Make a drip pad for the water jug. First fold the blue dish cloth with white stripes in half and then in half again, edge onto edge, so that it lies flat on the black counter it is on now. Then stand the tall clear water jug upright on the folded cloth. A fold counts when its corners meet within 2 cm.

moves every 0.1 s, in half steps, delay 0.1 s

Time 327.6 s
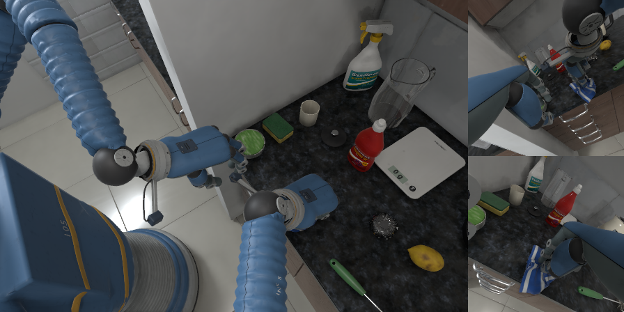C561 R529703317500600499586501552000t526561699i542582700m513583700r482569590e481607194 L477674334517598511418520447036t527456698i542394699m511394700r482435606e381572394

hold
hold
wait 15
R498478500500498500500 L495498505490494489500
R500460500500496500500 L492500508483488479500
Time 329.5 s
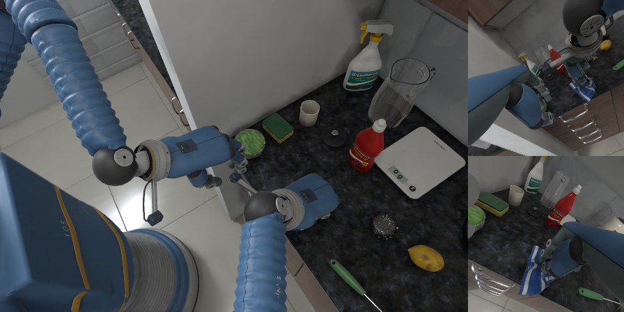C561 R529703317501600499586500552000t526561699i542582700m513583700r482569590e481607194 L477674334517598511418520447036t527456698i542394699m511394700r482435606e381572394

R502444500500494500500 L489502512474482471500
R501438504500492500500e495490495 L489502512473480468500
R503436505500492500500 L489504510471480468500
R503438505500492500500 L492506508473480468500
